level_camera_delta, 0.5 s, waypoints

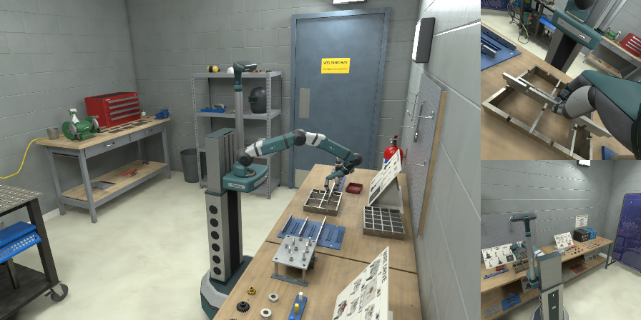R 520 808 1757, -12 97 -23, -92 -2 40, 1, tips 15 39 124, 21 55 125, 4 55 124. Base. Camera 900, -1 32 95, 100 3 0

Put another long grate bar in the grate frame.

R497507496502497497499t501514495i499489495m500494497 B500500500
